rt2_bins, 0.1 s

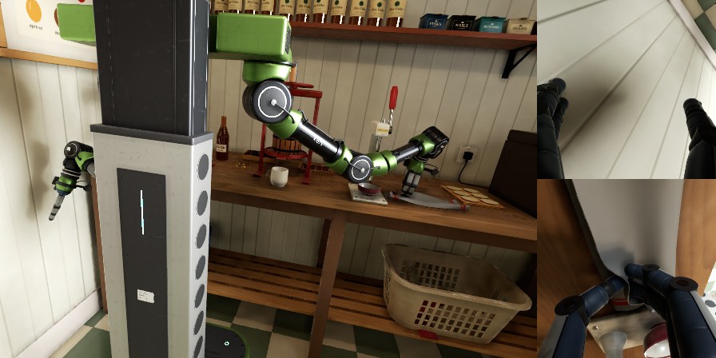R 435 -761 938, -13 18 -97, -99 4 14, 0, tips 0 -8 145, 12 7 145, -12 7 145. L 136 600 778, 9 61 -79, -75 -48 -46, 126, tips 0 75 145, 12 -74 147, -12 -74 147. Camera -713 -379 1263, 94 15 -29, 19 -98 10

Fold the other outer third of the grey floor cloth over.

0 129 127 128 128 128 128 234 128 117 129 128 139 130 128 140 131 128 128 128 128 128 128 0 128 128 128 128 128 128 128 128 128
